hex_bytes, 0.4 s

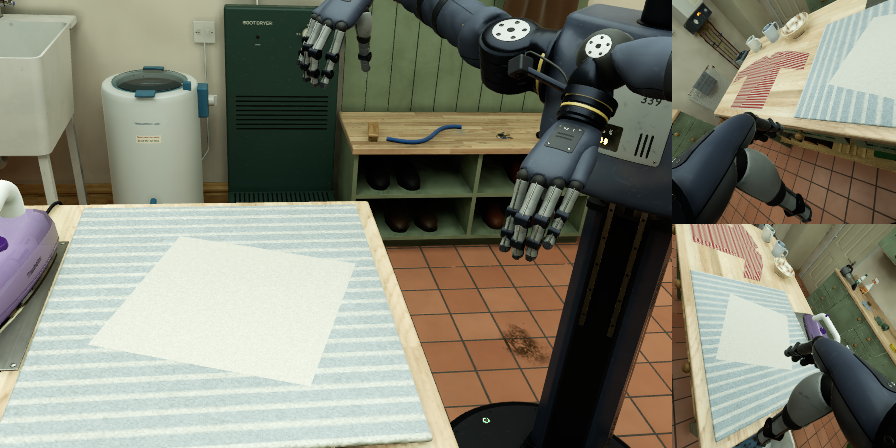R 30 326 1104, 0 100 0, -61 0 -79, 96, tips 15 -12 123, 21 106 124, 4 106 125, -13 107 122, -28 104 102. L 264 414 774, 0 100 0, 61 0 79, 96, tips 15 12 123, 21 -106 124, 4 -106 125, -13 -107 122, -28 -104 102. Camera 597, 2 48 88, 100 -5 0

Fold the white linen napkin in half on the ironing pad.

8008008008008008000008008008008008008008008008008008008008008008008008008008008008001CF8008008007CD800800800A37740800A1A7B381A93385A
